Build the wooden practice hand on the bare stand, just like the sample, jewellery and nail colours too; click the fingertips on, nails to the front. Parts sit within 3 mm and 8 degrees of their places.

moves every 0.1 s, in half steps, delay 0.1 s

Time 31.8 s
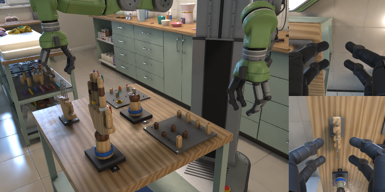C525 R419574472500600500583500555043t518470647i518530647m482530647r482470646e481515519 L573591419499600500556501417027t519522647i518478647m482478647r482522647e606553484

R506550499
R504556499
R504560501
R502562502
R502564502
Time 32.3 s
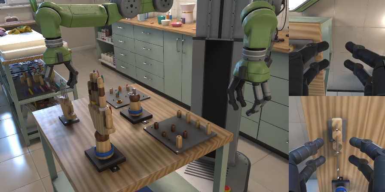C525 R419589472500600500583500555043t518470647i518530647m482530647r482470646e481522518 L573591419499600500556501417027t519522647i518478647m482478647r482522647e606553484

R502558502t500503500i500497500m500497500r500502500e498516498 Le500484502
R502544502t500509500i500492500m500492500r500508500e497514496
R502528502t500512500i500488500m500488500r500512500e498510498
R504514501t500511500i500489500m500489500r500512500e500508498
Rt500506500i500495500m500495500r500505500e500500498
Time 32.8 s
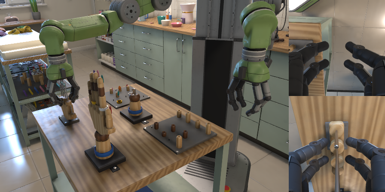C525 R419602472500600500583500555025t518480647i518521647m482521647r482478647e480527518 L573591419500600500556501417027t519522647i518478647m482478647r482522647e606552485

Rt500501500i500500499m500500499r500504500
Rt500507497i500489496m500490496r500508497
Rt500514494i500480492m500481492r500517493
Rt500518492i500473489m500474489r500523489
hold
R502494502i500475489
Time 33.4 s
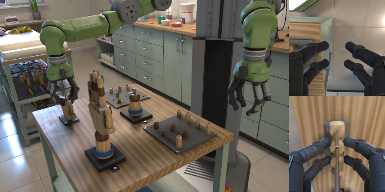C525 R419603472500600500583500555019t518483646i518518646m482518646r482483646e481527518 L573591419500600500556501417027t519522647i518478647m482478647r482522647e606552485

R502480502
R502462502
R506448501
R517440503
R549438505
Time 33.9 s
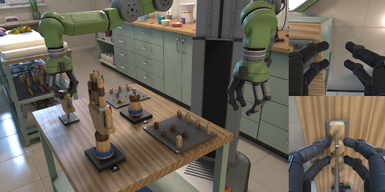C525 R420594472499600500583501555019t518483646i518518646m482518646r482483646e481526519 L573591419500600500556501417027t519522647i518478647m482478647r482522647e606552485

R584442505
R606454506
R616466506
R619472508
R619472508
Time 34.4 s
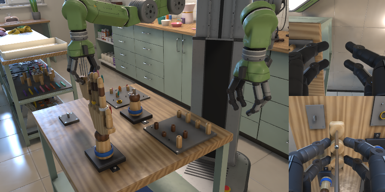C525 R444582473498600499583502555019t518483646i518518646m482518646r482483646e498529526 L573591419500600500556501417027t519522647i518478647m482478647r482522647e606552485

R616474506
R616474506
R617474508e554508532
R610474507e547510529
R588480507e532508521
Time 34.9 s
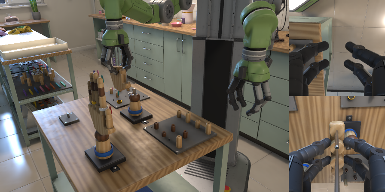C525 R476574474498600499583502555019t518483646i518518646m482518646r482483646e517531536 L573591419499600500556501417027t519522647i518478647m482478647r482522647e606552484

R559486505e518508511
R531494503 Le500494502
hold
hold
hold
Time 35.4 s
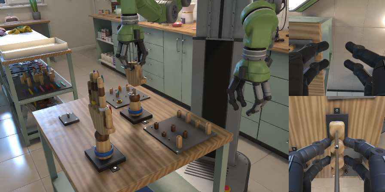C525 R486572475499600500583501555019t518483646i518518646m482518646r482483646e522532540 L573591419499600500556501417027t519522647i518478647m482478647r482522647e606551484

hold
hold
R502510502500498498500
R502522502500496498500
R500526502m500477490
R500528502t500513494i500481492m500482493r500517493
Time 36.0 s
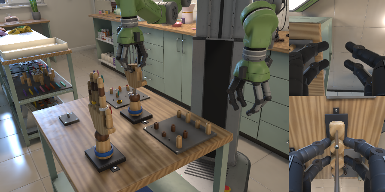C525 R487575475500600500582500557019t518483646i518518646m482518646r482483646e522534540 L573591419499600500556501417027t519522647i518478647m482478647r482522647e606551485

R502528502t500505498i500493498m500494498r500506498
R502522502t500499500i500501500m500501500r500499500
R502512502t500499500m500501500r500499500
Rt500498500i500502500m500501500r500499500
Rt500498500i500502500m500502500r500498500
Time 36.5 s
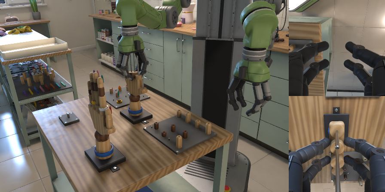C525 R487581475501600500582500557023t518481647i518520647m482520646r482481646e522538540 L573591419499600500556501417027t519522647i518478647m482478647r482522647e606551485

Rt500494500i500505500m500506500r500494500
Rt500490500i500509500m500510500r500490500
Rm500508500
Ri500505500
R502496502
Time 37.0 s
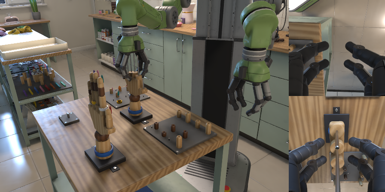C525 R487581475500600500582500557042t518471647i518529647m482529646r482471646e522538540 L573591419499600500556501417027t519522647i518478647m482478647r482522647e606551485

R505478495
R513460482
R537460450
R554474419
R553490401e494482424
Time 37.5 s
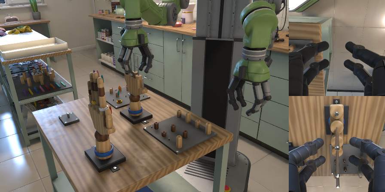C525 R492574467500600500582500557044t518470647i518530647m482530646r482470646e522534536 L573591419499600500556501417027t519522647i518478647m482478647r482522647e606551485

R533502402
R473514433
R414524469
R384528494
R377528503
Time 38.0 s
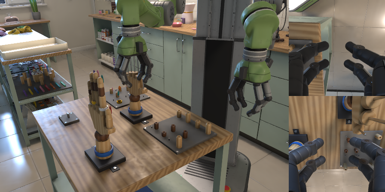C525 R486577448501600501582499557044t518470647i518530647m482530646r482470646e516532518 L573591418499600500556501417027t519522647i518478647m482478647r482522647e606551485

R381532504
R391538503
R423544502
R460542502
R484526504
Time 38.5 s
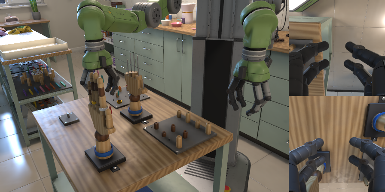C525 R460588448501600501582498557044t518470647i518530647m482530646r482470646e502531512 L573591419499600500556501417027t519522647i518478647m482478647r482522647e606551485

hold
hold
hold
hold
hold
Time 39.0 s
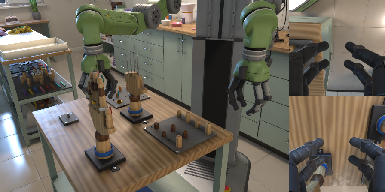C525 R458590449500600500582500557044t518470647i518530647m482530646r482470646e501533512 L573591419499600500556501417027t519522647i518478647m482478647r482522647e606551485

R500500502
R500500502
hold
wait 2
Rt500493502i500507502m500507502r500494502
Rt500479504i500521504m500521504r500479504
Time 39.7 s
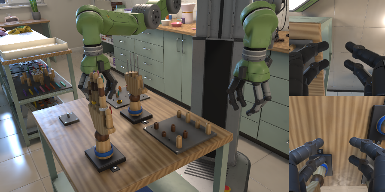C525 R458590448500600500582500557044t518470647i518530647m482530646r482470646e501533512 L573591419499600500556501417027t519522647i518478647m482478647r482522647e606551485

Rt500466502i500535502m500535502r500465502
Rt500467499i500536498m500536498r500464498
Rt500475496i500525496m500525496r500475496
hold
hold
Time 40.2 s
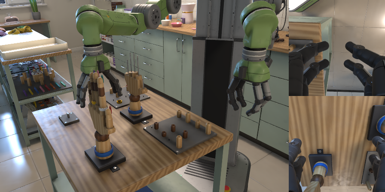C525 R458590448500600500582500557126t518428648i518572648m482571647r482429647e501533512 L573591419499600500556501417027t519522647i518478647m482478647r482522647e606551485

hold
Rt500501500 B500500499
B499502493
B497504480
B494506465
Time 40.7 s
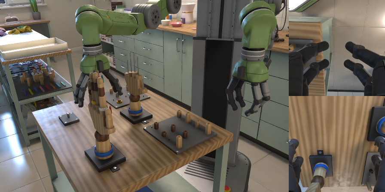C525 R457590450500600500583500556126t518426647i518574647m482574647r482426647e501533513 L571591419500600500555501416027t519522647i518478647m482478647r482522647e606551485

B492509453
B491511443
B490512435
B489513430
B489514428
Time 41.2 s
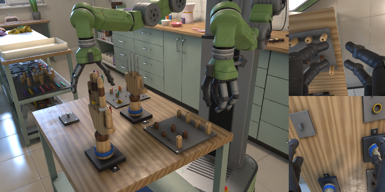C525 R446590481500600500593500537126t518426647i518574647m482574647r482426647e502533531 L551591426500600500536501407027t519522647i518478647m482478647r482522647e599551483

B490514429
B490513433
B491511439
B492509449
B494507461
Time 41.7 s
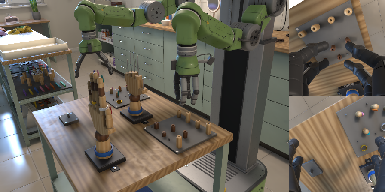C525 R441590519500600500599500512126t518426647i518574647m482574646r482426647e508533555 L529591440500600501512501401027t519522647i518478647m482478647r482522647e589551483

B496505474
B498502488
hold
hold
hold
